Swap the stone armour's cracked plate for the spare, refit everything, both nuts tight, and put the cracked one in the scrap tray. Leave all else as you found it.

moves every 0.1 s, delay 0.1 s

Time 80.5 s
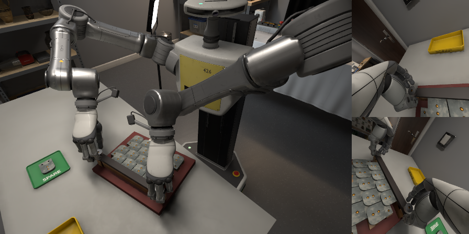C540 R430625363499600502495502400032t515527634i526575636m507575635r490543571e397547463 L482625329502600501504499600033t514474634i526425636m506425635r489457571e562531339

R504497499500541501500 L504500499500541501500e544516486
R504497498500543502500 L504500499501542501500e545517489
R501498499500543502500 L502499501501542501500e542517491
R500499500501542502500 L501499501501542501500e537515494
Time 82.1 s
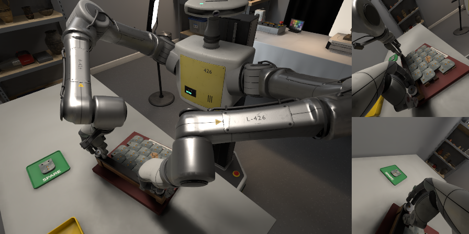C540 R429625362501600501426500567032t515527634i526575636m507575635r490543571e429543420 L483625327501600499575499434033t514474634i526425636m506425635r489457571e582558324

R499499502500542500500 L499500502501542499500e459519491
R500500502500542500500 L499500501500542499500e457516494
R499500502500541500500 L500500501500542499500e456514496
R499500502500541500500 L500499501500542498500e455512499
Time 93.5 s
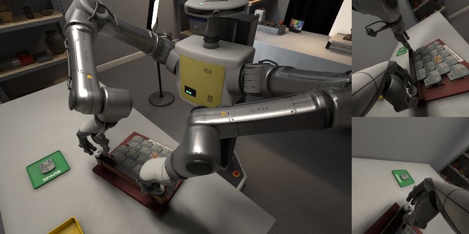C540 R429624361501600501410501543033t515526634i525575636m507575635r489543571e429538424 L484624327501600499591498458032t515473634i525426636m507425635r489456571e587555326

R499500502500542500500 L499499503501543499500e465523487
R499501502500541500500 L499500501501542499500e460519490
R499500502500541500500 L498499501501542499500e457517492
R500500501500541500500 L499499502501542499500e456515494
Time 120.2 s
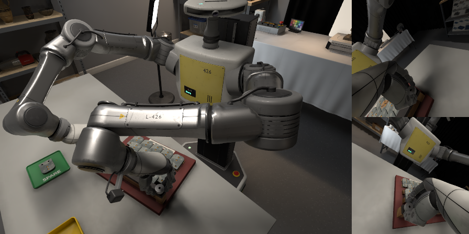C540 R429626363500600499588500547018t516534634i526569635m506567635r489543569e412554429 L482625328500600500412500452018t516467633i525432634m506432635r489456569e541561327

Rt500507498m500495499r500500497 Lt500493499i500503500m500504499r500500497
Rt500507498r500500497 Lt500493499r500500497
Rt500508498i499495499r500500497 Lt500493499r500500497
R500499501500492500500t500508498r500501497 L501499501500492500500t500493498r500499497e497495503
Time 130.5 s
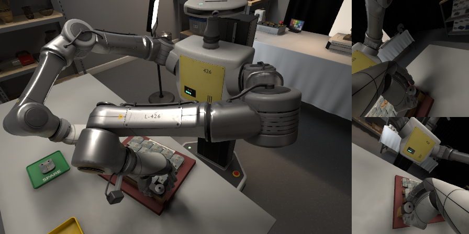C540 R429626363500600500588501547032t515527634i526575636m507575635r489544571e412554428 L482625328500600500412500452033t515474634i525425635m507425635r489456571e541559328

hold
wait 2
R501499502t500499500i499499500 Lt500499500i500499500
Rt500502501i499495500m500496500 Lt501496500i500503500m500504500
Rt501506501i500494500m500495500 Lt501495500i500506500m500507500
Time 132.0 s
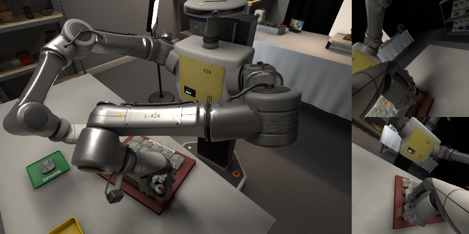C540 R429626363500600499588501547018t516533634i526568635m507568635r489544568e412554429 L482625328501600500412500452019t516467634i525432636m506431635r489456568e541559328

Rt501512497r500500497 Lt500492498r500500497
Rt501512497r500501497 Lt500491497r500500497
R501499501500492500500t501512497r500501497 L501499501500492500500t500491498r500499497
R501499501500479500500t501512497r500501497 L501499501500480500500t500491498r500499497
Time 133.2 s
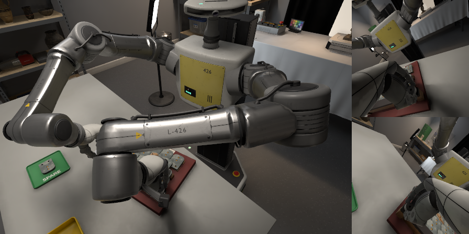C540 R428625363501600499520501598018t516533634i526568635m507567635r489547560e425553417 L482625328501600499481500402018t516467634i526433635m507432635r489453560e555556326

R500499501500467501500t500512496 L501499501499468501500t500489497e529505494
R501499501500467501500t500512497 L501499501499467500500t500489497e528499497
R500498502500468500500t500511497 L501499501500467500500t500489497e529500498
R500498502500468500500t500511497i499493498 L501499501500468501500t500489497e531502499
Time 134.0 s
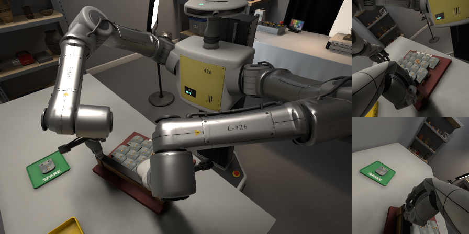C540 R429625362502600501433500574018t516534634i526568635m507567635r489547560e431541420 L483625327502600500568498427018t516467634i526432635m507432635r489453560e580552326

R501499502499468500500t500511497 L501499501499468500500t499489497e517481511
R500499502500468500500t500511497 L500499501499468500500t499489497e512476514
R500499501500468500500t500511497 L500500501499468500500t499489497e505469518
R500499501500468500500t500511497 L500500501498468500500t499489497m500505499e497462522
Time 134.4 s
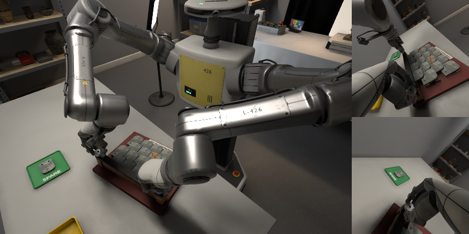C540 R429625362501600502407500536018t516534634i526568635m507568635r489547560e429535426 L483625328502600500594498465018t516466634i526432635m507432635r489453560e585542332

R500499502499470500500t500511497 L500499501498470500500t499489497e492462523
R500499502499474500500t500511497 L501499501499473501500t499489497e487465523
R500499501500476499500t500511497 L501500502499475500500t499489497e493481513
R500499501500474499500t500511497 L501500503500474500500t499489497e508510494
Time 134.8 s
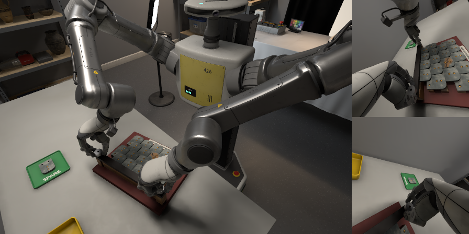C540 R429625362500600502400500495018t516534634i526568635m507568635r489547560e424532434 L484625328502600500600498506018t516466634i526432635m507433635r489453560e583529341

R500500502500470500500t499511497 L501501502499470500500t499489497e517532479
R501499502499468500500t499511497 L501500500499467501500t499489497e512537477
R501499502499468499500t499511497 L500499500499467501500t499489497e499524484
R500499502500468499500t499511497 L500499501499467500500t499489497i499508498e486508493
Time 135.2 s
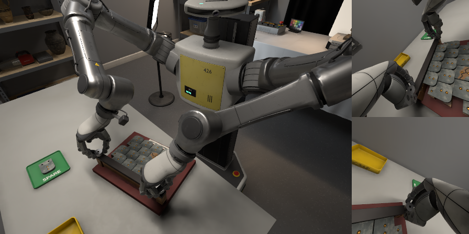C540 R430625362500600502411501454018t516534634i526568635m507568635r489547560e417532443 L484625328502600501589498546018t516467634i526432635m507433635r489453560e587540334

R500499502500468499500t499510497 L500499502499467500500t499489497e477497498
R500499502499468499500t499510497 L500499501499467500500t499489497e471493501
R500500502499468499500t499510497 L500499501499467500500t499489497e467490503
R500500502500468499500t499510497 L500500501499467499500t499489497
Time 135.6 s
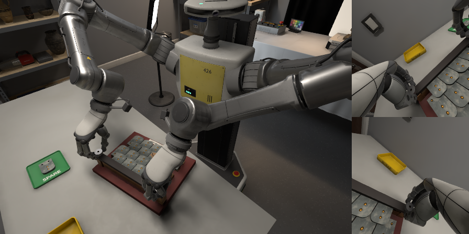C540 R430625362499600502441501419018t516534634i526568635m507568635r489547560e408536454 L483625329501600501558499581018t516467634i526433635m507433635r489453560e578537334

R500499501500468499500t499510497 L500499501499467499500t499489497
R500500501499468499500t499510497 L500499501500467499500t499489497
R500500501499469499500t499510497 L501499501500469499500t499489497e462489510
R500499501499479499500t499510497 L501499501499479499500t499489497e472492508
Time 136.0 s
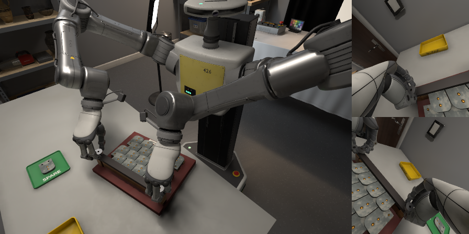C540 R430625363498600502484501401018t516534634i526568635m507568635r489547560e399545463 L483625329500600501516499599018t516467634i526433635m507433635r489453560e564533337

R500498501t499510497 L501498501t499489497
R502497501500499500500t499510497 L501497501500498499500t499488497
R502497500t498506498i499495498m500498499 Lt498490497i498506498m500503499
Rt498506498 L501498501t498492498i499505498m500502499
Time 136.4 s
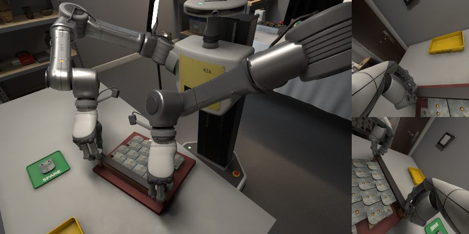C540 R430625363498600501496501400018t516534634i526568635m507568635r489547560e397547464 L483624329501600501503499600018t516467634i526433635m507433635r489453560e561531339

Rt498507499i499495499 Lt498492498
Rt498507498 Lt498492498
Rt498507498m500499500 L501499500t498492498
Rt498507498 Lt498492498
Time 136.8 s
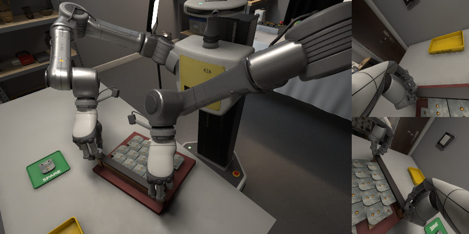C540 R430625363499600501496501400018t516533634i526568635m507568634r489547560e397547464 L483624329501600501503499600018t516467634i526433635m507433635r489453560e561531339

Rt498507498 Lt498492498
Rt498507498m500498499 Lt498492498
Rt498507498 Lt498492498
Rt498507498 Lt498492498
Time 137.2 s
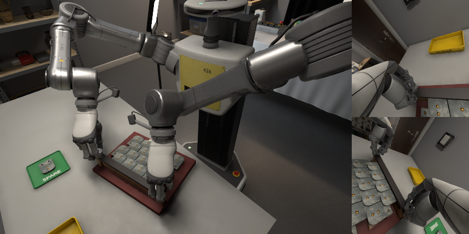C540 R430625363499600501496501400019t516533634i526568636m507568635r489547560e397547464 L483624329501600501503499600018t516467634i526433635m507433635r489453560e561531339

Rt498507498 Lt498492498
Rt498507498 Lt498492498
Rt498507498 Lt498492498
Rt499504499i500497499m500499500 Lt499496499i499503500m500501500
Rt500501500i500499500m500499500 Lt500499500i500501500m500501500
Rt500499500i500501500m500501500 Lt500501500i500499500m500499500
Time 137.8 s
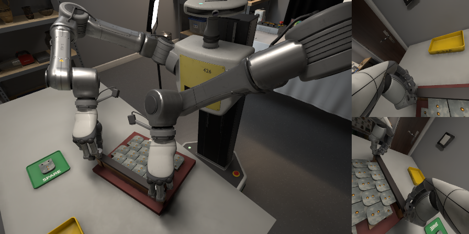C540 R430625363499600501496501400019t516533634i526568635m507568635r489547560e397547464 L483624329501600501503499600019t516467634i526432636m507432635r489453560e561531339

hold
Rt500499500i500501500m500502500 Lt500501500i500499500m500499500
Rt500499500i500501500 Lt500501500i500499500m500498500
Rt499496500i500504500m500504500 Lt499504500i500496500m500495500
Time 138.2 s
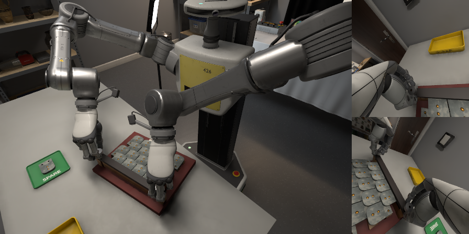C540 R430625363499600501496501400022t515531634i526570636m507570635r489547560e397547464 L483624329501600501503499600022t515469634i526431635m507431635r489453560e561531339

Ri500505500 Lt499504500i500495500m500494500r500502505
Rm500503500r500498505 Lr500503507
Rt500498500m500502500 Lr500503507
Rr500499506 Lr500501506
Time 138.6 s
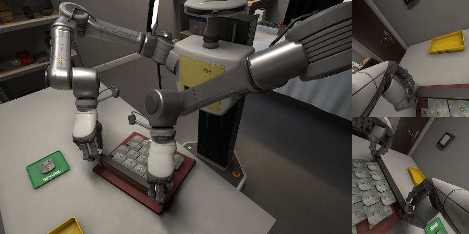C540 R430625363499600501496501400030t515528634i526575636m507573635r489546563e397547464 L483624329501600501503499600031t515473634i526426635m507425635r489456566e561531339

Rr500499506
Rr500499505 Lr500500503
Rr500499504
Rr500499502 Li499499500
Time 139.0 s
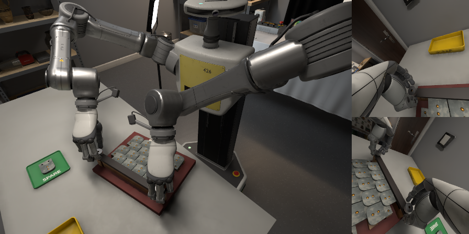C540 R430625363499600501496501400032t515527634i526575636m507574635r489544570e397547464 L483624329501600501503499600032t515473634i526426635m507425635r489456571e561531339

hold
hold
R502500501500518500500 L501499501500518500500
R502500501501537500500e527466477 L501499501500537500500
R504497499500547501500e535463467 L503499500501547500500
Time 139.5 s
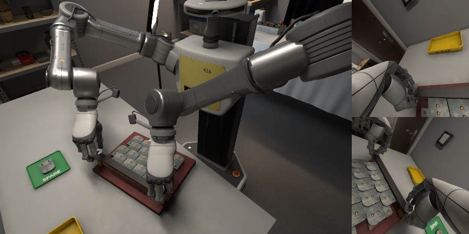C540 R430625363500600502480502402032t515527634i526575636m507574635r489543571e402541460 L482624329502600500519499598032t515473634i525425635m507425635r489456571e568534336

R504497499500548502500e536471462 L503499500501549501500
R501498499500549502500e536479458 L501500500501549501500
R499500500500549502500e535487457 L500500500501549501500
R499499500500546502500e532494459 L501499500501546501500
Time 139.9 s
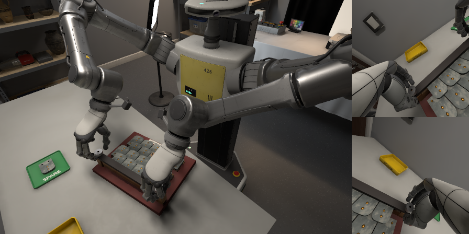C540 R430625362501600502423502437032t515527634i526575636m507574635r489543571e416531446 L484625329503600500577498564032t515473634i525425635m507425635r489456571e586540333

R500499500501542501500e528499463 L501498501501542501500
R501499500501539501500 L501498500501539501500e502494504
R500499501501537501500 L499498499501537501500e499507496
R500500501500536501500 L498498500501535501500e501526485
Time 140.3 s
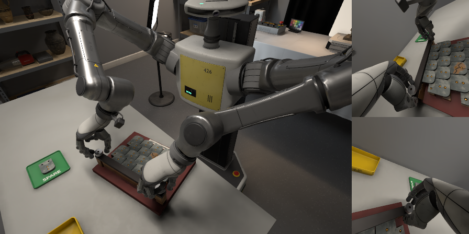C540 R430625362501600501400501491032t515527634i526575636m507574635r489543571e426531433 L484625328503600499599497510032t515473634i525425635m507425635r489456571e589540334

R500500500500538501500 L499499501501538500500e498540477
R501500500501543501500 L500499501501544500500
R501500501501547500500 L500499502502548500500
R500500501500549500500 L499498502502549500500
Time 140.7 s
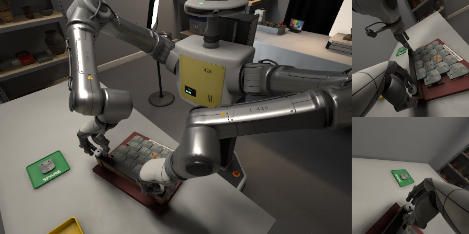C540 R429625361501600501412500547032t515527634i526575636m507574635r489543571e431537423 L484625327502600498589498454032t515473634i525425635m507425635r489456571e586555326

R499500502500549500500 L498499503501549499500e458525486
R499500502500549500500 L498500503501549499500e453520490
R498500502500549500500 L499500502501549499500e450518494
R499500501500549500500 L500499502501550499500e449516497
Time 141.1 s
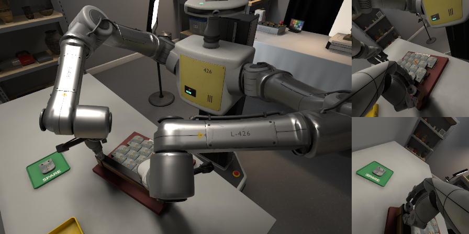C540 R429625362501600500463500593032t515527634i526575636m507574635r489543571e430547417 L483625327500600499539499408032t515473634i525425635m507425635r489456571e571564322

R499500501500549499500 L499499502500550498500e449513500
R499500501500548499500 L499499502500549498500e450507504
R499500502500549500500 L499500503500549498500e453504507
R499500503499549500500 L499500502499549498500e459505508
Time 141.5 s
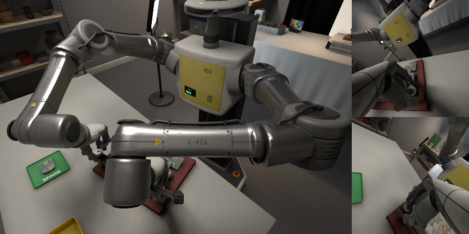C540 R429625362500600500531500595032t515527634i526575636m507574635r489543571e423554417 L482625327499600500470500405032t515473634i525425635m507425635r489456571e553567322

R499499503499549500500 L499499502499549499500e463496510
R499500503499549499500 L499499502499549499500e467482515
R500500502499537499500 L500498502499537499500e476479515
R500499502499518499500 L501498501499518499500e486489509
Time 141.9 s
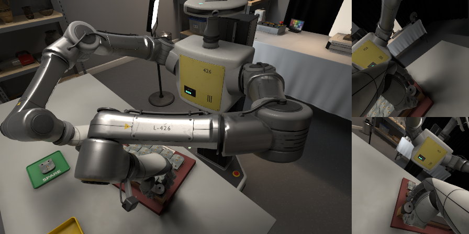C540 R429626363499600500584501554032t515527634i526575636m507574635r489543571e414554427 L482625328499600501416500445032t515473634i525425635m507425635r489456571e542561327

R501499500499505499500 Le493498503
R501499499
hold
hold
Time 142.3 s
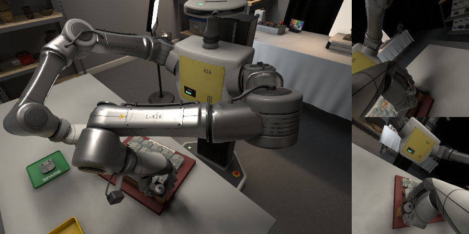C540 R429626363500600500588500547032t515527634i526575636m507574635r489543571e413554428 L482625328500600501412500452032t515473634i525425635m507425635r489456571e541560328

hold
R500499503
hold
hold
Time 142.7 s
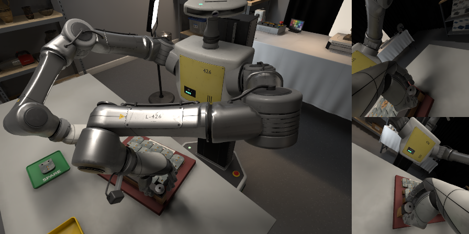C540 R429626363500600499588500547032t515527634i526575636m507574635r489543571e413553429 L482625328500600500412500452032t515473634i525425635m507425635r489456571e541560328

Ri500499499 Lt500499500m500501500
Rt501503500i500495499m500497500 Lt501495500i500504500m500504500
Rt501504500i500495500m500494500 Lt501494500i500507500m500505500
Rt501504500m500496500 Lt501495500i500505500m500505500
Rt501504500i500496500m500496500 Lt501496500i500505500m500505500
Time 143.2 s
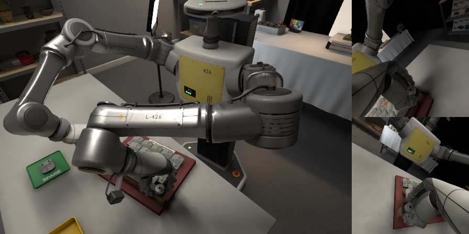C540 R429626363500600499588500547024t515530634i526570635m507570635r489543571e413554429 L482625328500600500412500452023t515468634i525430636m507429635r489456571e541560328

Ri500495500m500496500 Lt500499500i500501500m500501500
Rt501503500 Lt500495498i500503499m500502498r500500499
Rt500503499i499500499m500500499 L500499501t501490497i500504499m500504498r500500497
Rt501508498i499498499m500498499r500500497 Lt501489497i499505499m500505498
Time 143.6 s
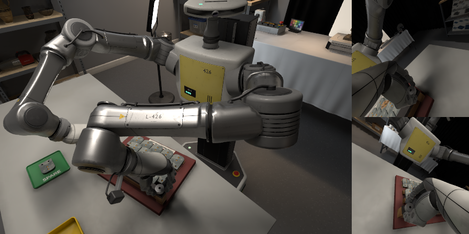C540 R429626363500600499588500547020t515531634i526567636m507568635r489543571e413553429 L482625328500600500412500452020t516467634i525432635m507431635r489456571e541560328

Rt501512496i499496498m500496497 Lt500492498i499504499r500500497
Rt500509498m500496499r500500497 Lt500493498r500500497
Rt500506499r500500497 Lt500493498r500500497
Rt500506499i499496499m500495499r500500497 Lt500493498r500500497
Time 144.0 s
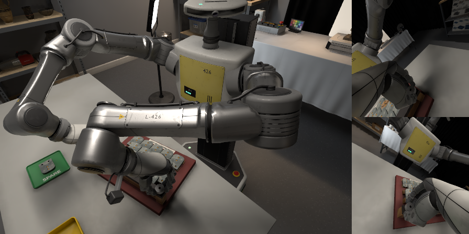C540 R429626363500600499588500547018t516533634i526567635m507569635r489543568e413554429 L482625328500600500412500452018t516466634i525432635m507431635r489456566e541560328

Rt500507498r500500497
Rt500508498i500497500m500496499r500501497 Lt500492498r500499497
Rt500508498r500501497
Rt500507498r500501497
